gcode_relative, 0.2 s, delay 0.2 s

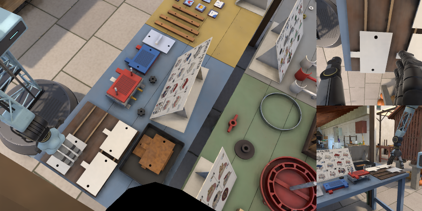R 596 -185 80, 2 0 -100, 100 -8 2, 152, tips 0 -93 176, 30 90 178, 0 90 178, -30 91 178. Base. Camera 1105 -264 1222, -16 38 -91, 89 45 3

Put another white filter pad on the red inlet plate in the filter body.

G91 G1 X0.9 Y0.7 Z-22.9
